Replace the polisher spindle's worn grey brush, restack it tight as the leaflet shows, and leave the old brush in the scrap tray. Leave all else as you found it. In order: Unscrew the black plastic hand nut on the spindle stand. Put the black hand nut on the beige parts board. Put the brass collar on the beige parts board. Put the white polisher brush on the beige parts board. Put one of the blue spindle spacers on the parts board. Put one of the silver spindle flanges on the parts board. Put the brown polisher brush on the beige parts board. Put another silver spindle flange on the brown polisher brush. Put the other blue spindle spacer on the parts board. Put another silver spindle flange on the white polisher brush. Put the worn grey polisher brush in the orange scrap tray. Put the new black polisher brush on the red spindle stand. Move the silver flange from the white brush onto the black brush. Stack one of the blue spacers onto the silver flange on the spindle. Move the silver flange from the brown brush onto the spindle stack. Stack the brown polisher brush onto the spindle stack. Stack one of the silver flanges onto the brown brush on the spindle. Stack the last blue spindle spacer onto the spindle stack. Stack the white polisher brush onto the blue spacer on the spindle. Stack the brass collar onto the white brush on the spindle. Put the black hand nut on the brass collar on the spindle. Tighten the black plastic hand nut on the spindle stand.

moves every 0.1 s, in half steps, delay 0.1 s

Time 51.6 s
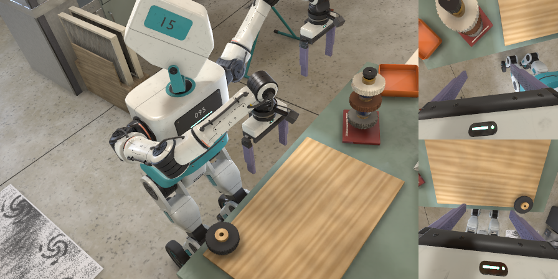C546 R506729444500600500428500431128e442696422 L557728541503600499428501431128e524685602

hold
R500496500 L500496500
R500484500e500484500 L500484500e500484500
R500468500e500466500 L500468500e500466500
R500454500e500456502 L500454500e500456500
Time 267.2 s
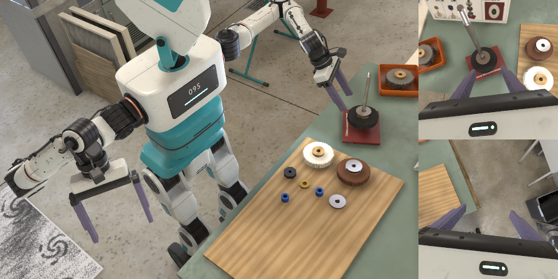C546 R412708380511594468406500467128e346691413 L581759520548585478456501410074e537704609

L452488432500506500500
L447494427500510500500
L444502424500516500500
Re500500500 L442508424500518500500e536494434
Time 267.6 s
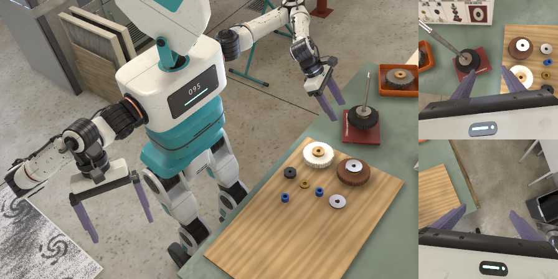C546 R412709380511594468406500467128e346691413 L571756506546585476452501412074e547704597

L439510429500520500500
L439508429498520500500
L437508429498520502500
L436506425500520502500
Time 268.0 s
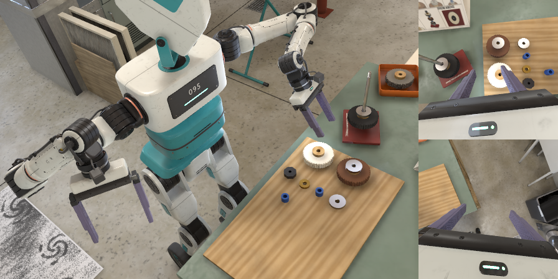C546 R412709380511594468406500467128e346691413 L557758490543585470440502420074e555704581

L437508423500520500500
L436508427498520500500e511500414
L435510431498520500496e506498419
L438514433500518500500e501502416
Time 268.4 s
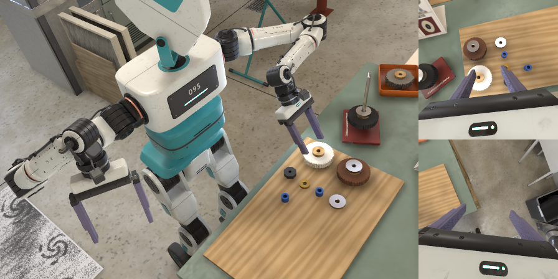C546 R412708380511594468406500467128e346691413 L543760473537585464429501430074e559704561

L441520430500516500493
L445526430498512500493
L446534433498510500493
L445542438500510502493
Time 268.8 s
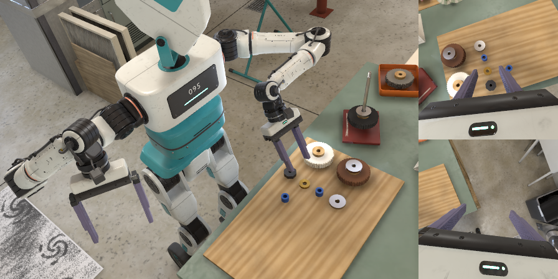C546 R412709380511594468405500467128e346691413 L530764458533585459421502439063e558706542

L449544441500510500493e478520429
L464546452498506500494
L480548469498504500500
L491546487
